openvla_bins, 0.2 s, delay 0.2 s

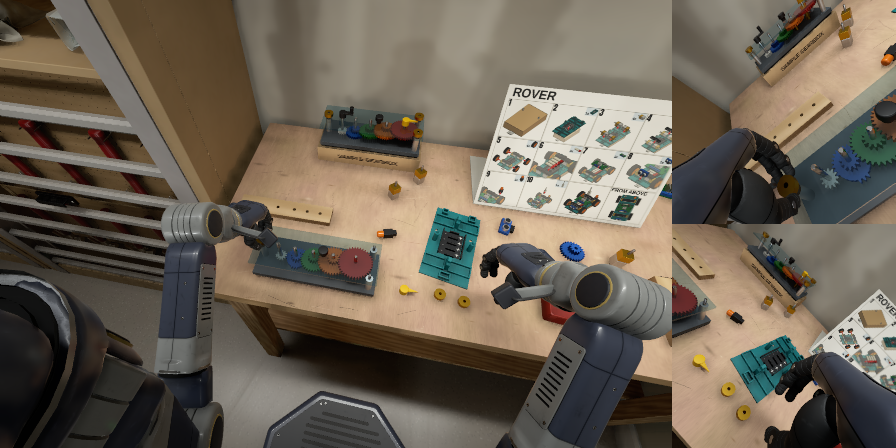R 291 111 581, 0 57 82, -5 -82 57, 36, tips 15 21 124, 24 72 126, 6 72 125, -10 40 66, -21 39 59. L -168 34 706, 0 58 82, -26 79 -56, 17, tips 16 -31 124, 23 -63 125, 5 -63 125, -10 -42 57, -21 -41 51. Base. Head 12 55. Camera 685, 0 -57 -82

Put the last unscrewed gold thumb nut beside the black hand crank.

128 128 128 128 128 128 96 128 128 128 128 128 128 128 128 128 128 128 128 128 128 128 128 128 128 129 96 82 5 128 128 128 128 128 128 128 128 128 128 128 128 128 128 128 128 128 128 128 128
